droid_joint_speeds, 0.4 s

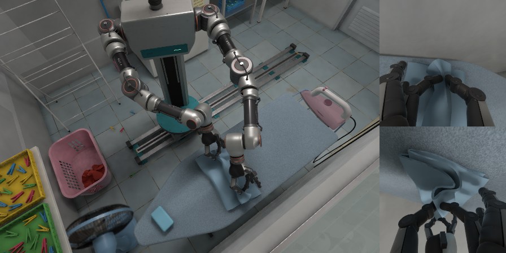R joints 79 -13 -76 44 -134 62 112, 729 183 949, 60 20 -78, -55 80 -22, 0, tips 0 -16 145, 23 77 145, 0 1 140, -23 77 146. L joints 86 17 -97 29 -103 41 -44, 907 264 954, 69 7 -72, 33 -92 23, 1, tips 0 12 143, 23 -78 145, 0 -7 142, -23 -78 145. Torso joints 697. Base. Camera 1074 71 1913, -48 1 -88, 13 99 -7

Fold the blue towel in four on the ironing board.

[0.05, -0.15, 0.02, -0.10, -0.01, 0.05, 0.04, 1.00, 0.000, 0.000, 0.000, 0.000, 0.000, 0.000, 0.000, 0.000, 0.000, 0.000, 0.000, 0.000, 0.06, 0.23, -0.04, 0.30, -0.05, 0.02, 0.09, 1.00, 0.000, 0.000, 0.000, 0.000, 0.000, 0.000, 0.000, 0.000, 0.000, 0.000, 0.000, 0.000, 0.000, 0.000, 0.000, 0.000]
